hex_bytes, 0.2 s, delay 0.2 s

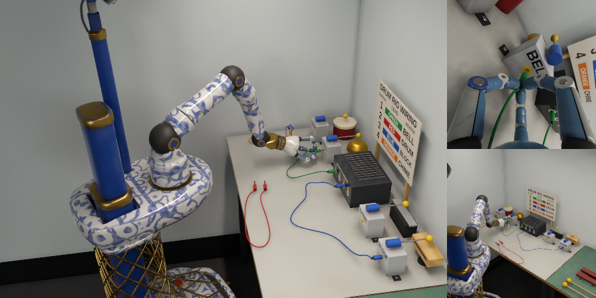R 317 1144 1783, 92 37 9, 27 -47 -84, 8, tips 0 -12 132, 10 5 132, -12 5 133. Base. Camera 1188, -3 53 85, 100 6 0

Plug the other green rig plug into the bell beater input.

823814865800800800FFF8008008008008008007FF80B80D7FD801803
